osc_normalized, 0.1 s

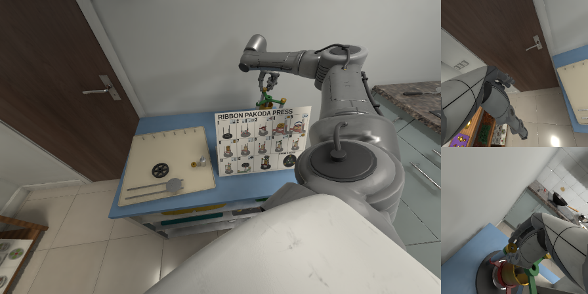R 604 -688 222, 1 1 -100, -36 -93 -1, 20, tips 15 30 134, 26 67 135, 7 66 135, -11 46 60. L 583 313 465, 0 0 -100, -100 0 0, 104, tips 9 10 133, 25 -112 135, 7 -113 135, -11 -113 131. Base. Head -35 50. Camera 118 -45 643, 52 -37 -77, -57 -82 0

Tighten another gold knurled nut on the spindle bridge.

[0.000, 0.004, -0.003, 0.003, -0.003, -0.197, 0.60, 0.000, -0.016, 0.000, 0.002, 0.007, 0.000, 0.000, 0.007, 0.001, 0.000, 0.000, 0.000, 0.002, 0.000, -0.001, 0.000, 0.000, 0.000, -1.00, 0.000, 0.000, 0.000, 0.000, 0.000, 0.000, 0.000, 0.000, 0.000, 0.000, 0.000, 0.000, 0.000, 0.000, 0.000, 0.000, 0.000]
